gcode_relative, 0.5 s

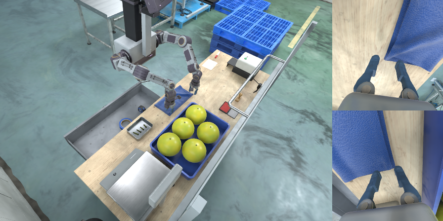R 460 -140 950, 3 0 -100, 100 -2 3, 30. L 488 145 956, -1 0 -100, -100 1 1, 36. Base. Camera 927 -896 2069, -34 52 -79, 78 62 7

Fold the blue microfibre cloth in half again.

T1 G91 G1 X2.0 Y3.1 Z-22.3 A0.0 B0.3 C0.2 S23.1
T2 G91 G1 X-0.6 Y-3.6 Z-27.3 A0.1 B-0.2 C-0.4 S27.0
